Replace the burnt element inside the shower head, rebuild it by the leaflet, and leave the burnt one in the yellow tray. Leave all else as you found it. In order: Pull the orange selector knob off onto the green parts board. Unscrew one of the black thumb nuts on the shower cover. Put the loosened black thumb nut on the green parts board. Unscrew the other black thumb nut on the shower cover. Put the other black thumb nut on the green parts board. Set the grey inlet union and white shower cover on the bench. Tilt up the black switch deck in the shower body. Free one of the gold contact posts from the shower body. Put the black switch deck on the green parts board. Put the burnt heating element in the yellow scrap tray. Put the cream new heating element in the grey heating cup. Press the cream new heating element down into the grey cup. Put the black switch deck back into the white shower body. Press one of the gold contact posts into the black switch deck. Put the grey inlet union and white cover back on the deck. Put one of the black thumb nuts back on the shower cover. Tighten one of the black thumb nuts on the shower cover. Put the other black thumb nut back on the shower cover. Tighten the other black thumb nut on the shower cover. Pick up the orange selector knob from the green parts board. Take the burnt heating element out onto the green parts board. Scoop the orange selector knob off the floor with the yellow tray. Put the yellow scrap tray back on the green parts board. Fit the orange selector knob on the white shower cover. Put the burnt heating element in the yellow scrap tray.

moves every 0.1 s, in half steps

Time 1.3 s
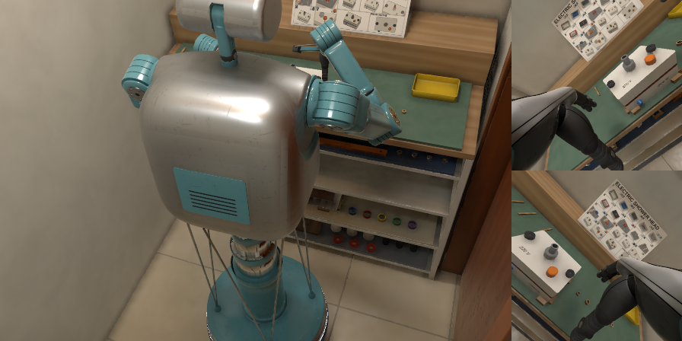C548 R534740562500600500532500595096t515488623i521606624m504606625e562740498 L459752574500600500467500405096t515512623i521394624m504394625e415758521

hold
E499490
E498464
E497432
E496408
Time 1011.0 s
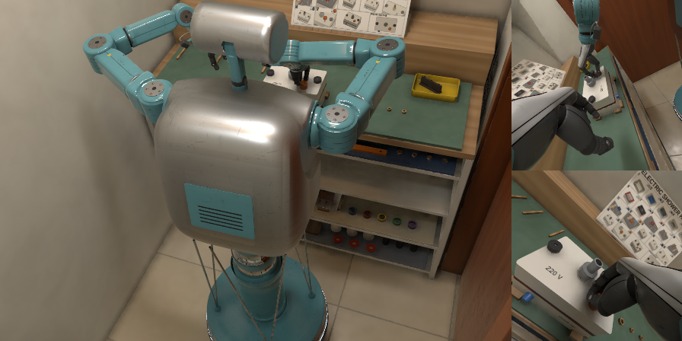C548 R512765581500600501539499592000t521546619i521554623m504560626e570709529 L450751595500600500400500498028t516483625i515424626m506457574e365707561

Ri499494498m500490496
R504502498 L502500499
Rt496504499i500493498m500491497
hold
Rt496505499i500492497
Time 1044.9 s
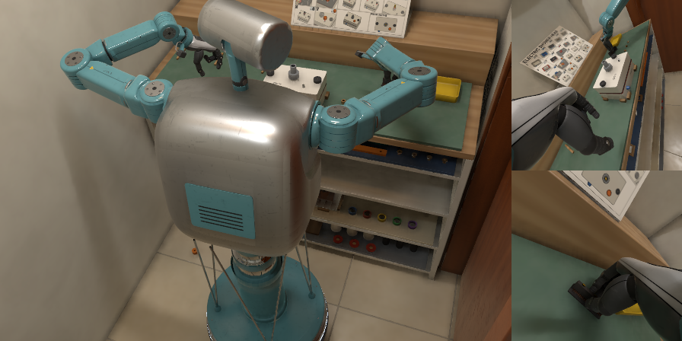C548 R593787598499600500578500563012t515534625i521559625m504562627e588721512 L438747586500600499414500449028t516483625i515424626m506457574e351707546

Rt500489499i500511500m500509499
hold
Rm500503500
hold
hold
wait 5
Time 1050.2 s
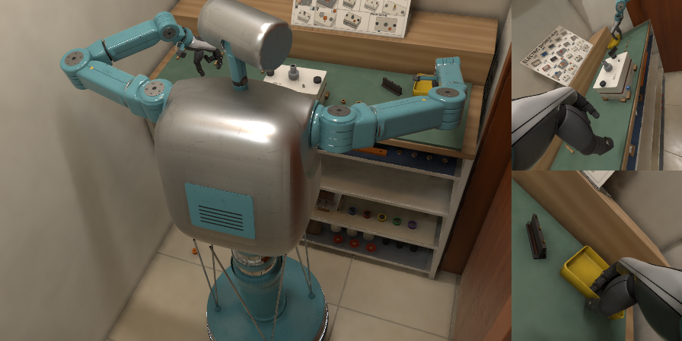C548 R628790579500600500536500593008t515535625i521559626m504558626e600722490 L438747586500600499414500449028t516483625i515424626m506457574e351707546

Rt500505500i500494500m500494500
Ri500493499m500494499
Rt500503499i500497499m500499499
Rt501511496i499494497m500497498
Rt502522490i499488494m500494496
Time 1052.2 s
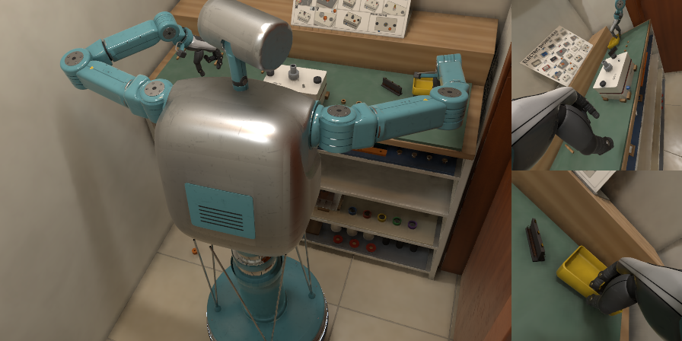C548 R628786578500600500536500593000t516540624i525551625m504554625e600720488 L438747586500600499414500449028t516483625i515424626m506457574e351707546

R496470496
R494472494t503526488i494484491m501490494
R490474493e506480489
R490472493
R490472496
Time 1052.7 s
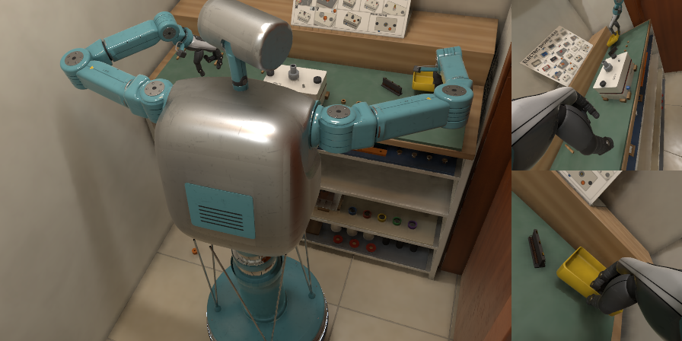C548 R626778577500600500536500593000t516540624i524552624m505554625e602716485 L438747586500600499414500449028t516483625i515424626m506457574e351707546

R493476498
R497482500
R499488499
hold
hold
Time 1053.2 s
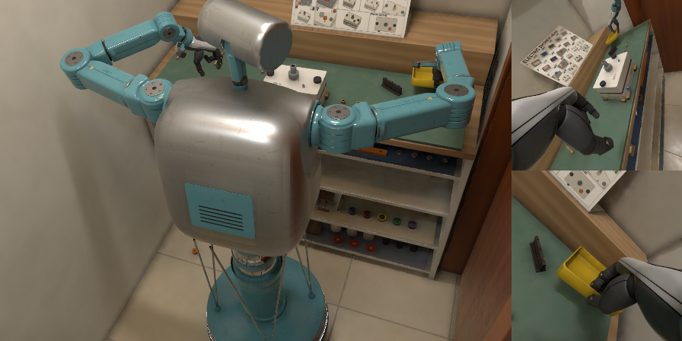C548 R625774576500600500536500593000t516541624i524552624m505554625e602715484 L438747586500600499414500449028t516483625i515424626m506457574e351707546

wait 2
Lt499501500i500497500m500500501
Lt499514501i501483498m499496512
Lt499532497i503466493m498473535
Lt500545487i505457486m498435538
Lt500539482i506462483m499421521
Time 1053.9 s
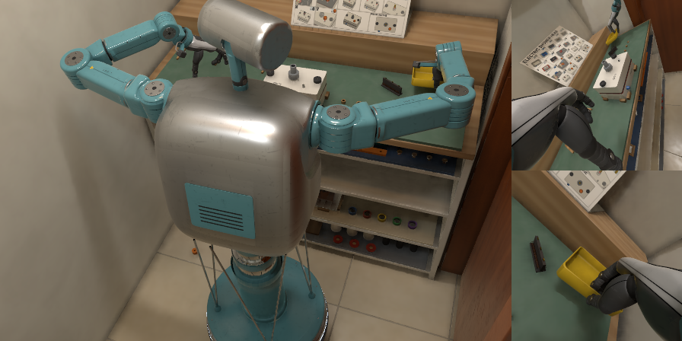C548 R625775576500600500536500593000t516541624i524552624m505554625e602715484 L438747586500600499414500449096t515519620i518386617m504418615e351707546

Lt498525484i504477487m500440502
Rt504526488i496483491 Lt500511491m500471494
Lt501504496m500488495
hold
R496494501i499483492 L503500500503502500500t501495504i500506505m500504504
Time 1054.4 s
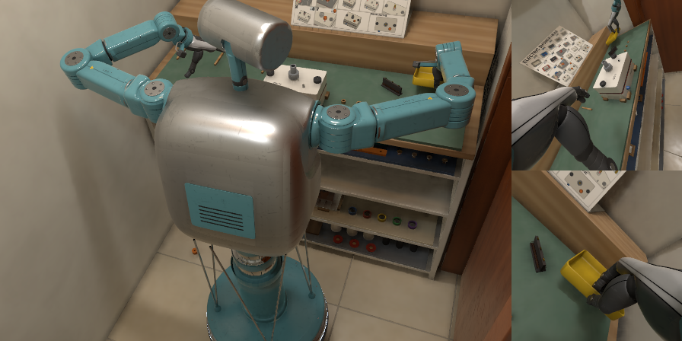C548 R625775576500600500536500593000t516541624i520553625m505553625e602715484 L438747586500600500414500449096t515536607i521370607m504370609e351707546

R487482504501496499500 L506498500509506497500t500489509i500512510m500512510
R477468505501494499500 L508496500516510496500t500488510i500512510
R469454505504492499500i502483493m500492496 L511496500523512495500t500490507i500506505m500505504
R463444505504492499500 L514496503527514493500i500504502m500502501
R463442502504490499500 L517494503528516492500t500503498i500503501m500502500
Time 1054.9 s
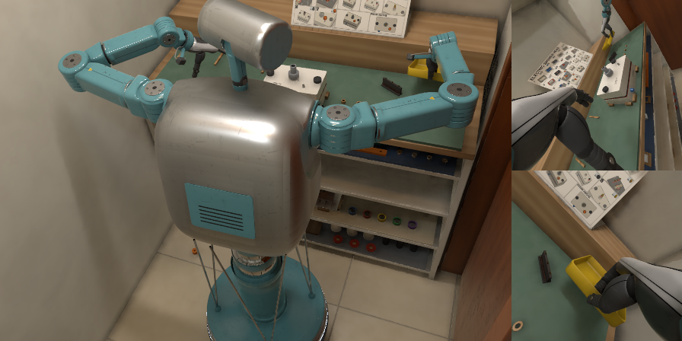C548 R618764578501600502531497595000t516542623i516554625m505552624e603712482 L441746587505598517409512459096t515522618i521383617m504382618e350708544

R460444505504490499500 L517494503527516490500t500507495i500503502m500503502
R455450508503490500500 L514496503526516492500t500501499
R449456511503490500500t503523489i503482491 L514496503527516493500
R445464512503488500500 L514496506528516492500t500497502
R440470513503488500500 L514496503528516492500t500498501
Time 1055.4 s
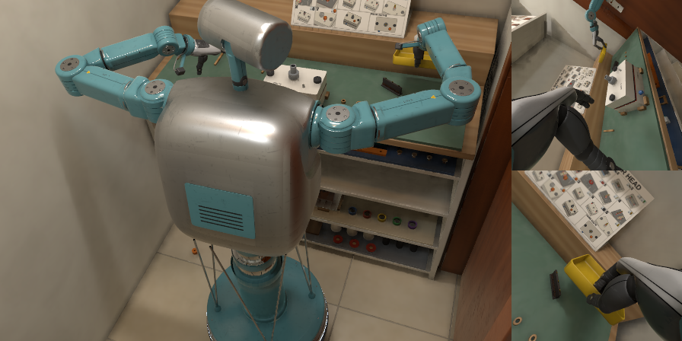C548 R605753580502600506521494598000t517542623i520554625m505553625e603709481 L446744589516591539406526477096t516524616i521385619m504384620e348709540

R439472515503488500500t502523489i500480491e497486511 L514498503527514493500t500498501i500501500
R438474513501488501500 L516498502527514493500t500497501i500503501m500502500
R438474513501488501500 L516496502528516492500t500501500i501500500m500501500
R438476513503488500500 L515498504528516492500t500499501i500499500
R440474513503488500500 L515496507528516492500m500499500
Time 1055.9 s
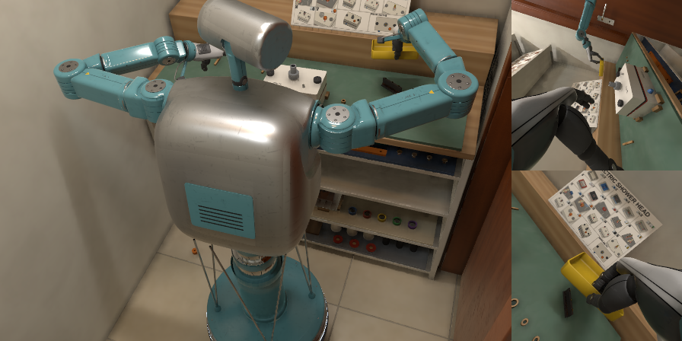C548 R589746584501600508511492599000t517542623i522554625m506553625e602707485 L450743591528577557406535498096t515522618i521385619m504385620e347710538

R442474515503488500500 L517496506527516493500t501499500
R439472518503488500500 L517498506527516493500t500499500
R439472517503488500500e491484528 L517498506527516493500
R439472517501488501500 L515498504528516492500t499500500
R442474518501488501500 L515496504527514490500
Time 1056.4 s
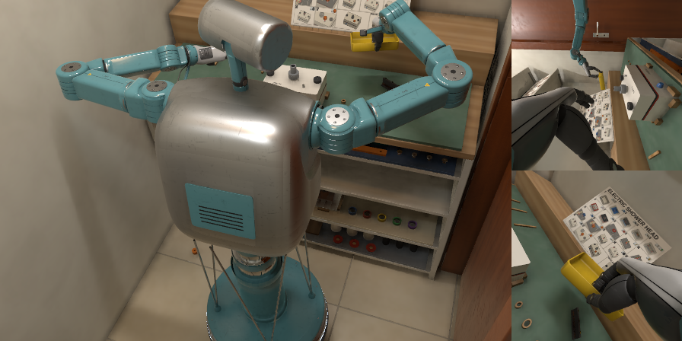C548 R573739588499600509500491600000t517542623i522554625m506553625e600704491 L455741593541559569410539521096t515521618i521385619m504385620e347712538

R442474518503490500500 L513494504526514492500
R447476515503490500500 L513496504524514493500
R457482511503492500500 L510498504520512495500
R467486509501494501500 L510500504516508496500
R470488509501494501500 L510498502514508497500
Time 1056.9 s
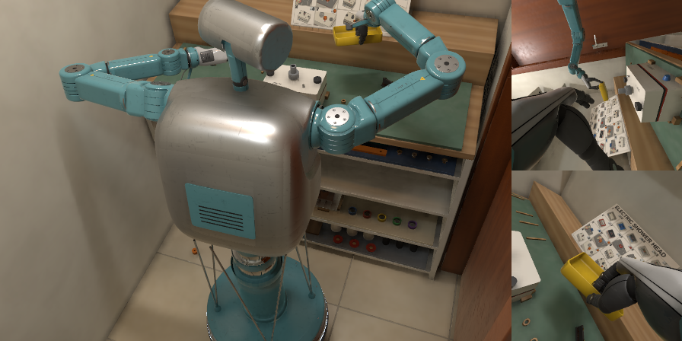C548 R562734591498599511493489599000t517542623i522554625m506553625e597702497 L459740594551544574415538536096t515521618i521385619m504385620e348715540

R467488509501494499500 L508500503516508496500
R459490509501492499500 L510500504517510495500
R449492511503490500500e486488522 L510500507521510493500e509562494
R442496512503490500500 L511500509524512493500
R438500510503488500500 L511502509527514493500
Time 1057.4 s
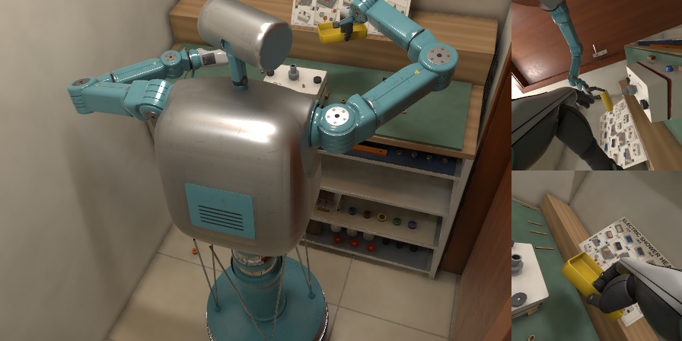C548 R549732594498599512485487598000t517542623i522554625m506553625e594699503 L462739595560529574421534551096t515521618i521385619m504385620e350727539

R435504513501486501500t501523489i498480490m499491495 L514500509528514492500
R433502517503486503500 L517500509528514492500
R435500519504488501500 L515500507527516493500
R436502520504488501500 L515498507527516493500
R436504520503486500500e473496535 L515498507527516493500
